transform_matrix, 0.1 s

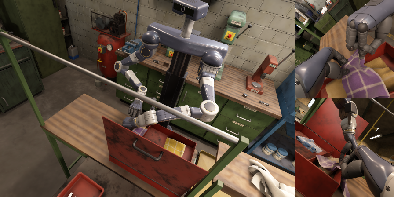R 442 -80 77, 68 18 -71, 69 18 71, 0, tips 31 58 83, 18 45 124, 6 44 75, -10 41 66, -22 39 60. L 507 -82 61, 0 -4 -100, 1 100 -4, 4, tips 14 -38 125, 26 -57 127, 6 -57 127, -10 -43 56, -22 -42 51. Base. Camera 1052 180 873, -71 -24 -66, -44 89 15
right matrix: -0.249 0.685 0.684 0.442 0.969 0.175 0.176 -0.080 0.001 0.707 -0.707 0.077; gripper: 0.000; thumb: 0.031 0.058 0.083; index: 0.018 0.045 0.124; middle: 0.006 0.044 0.075; ring: -0.010 0.041 0.066; little: -0.022 0.039 0.060
left matrix: -1.000 0.006 0.000 0.507 0.006 0.999 -0.037 -0.082 0.000 -0.037 -0.999 0.061; gripper: 0.004; thumb: 0.014 -0.038 0.125; index: 0.026 -0.057 0.127; middle: 0.006 -0.057 0.127; ring: -0.010 -0.043 0.056; little: -0.022 -0.042 0.051
base: 0.000 0.000 0.000

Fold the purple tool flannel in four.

right matrix: -0.249 0.686 0.683 0.440 0.969 0.176 0.175 -0.081 0.000 0.706 -0.709 0.075; thumb: 0.024 0.046 0.082; index: 0.014 0.068 0.129; middle: 0.006 0.044 0.074; ring: -0.010 0.041 0.067
left matrix: -1.000 0.010 -0.002 0.506 0.010 0.999 -0.032 -0.081 0.002 -0.032 -0.999 0.058; gripper: 0.000; thumb: 0.016 -0.053 0.120; index: 0.022 -0.045 0.123; middle: 0.006 -0.048 0.123; ring: -0.011 -0.043 0.056; little: -0.021 -0.042 0.051
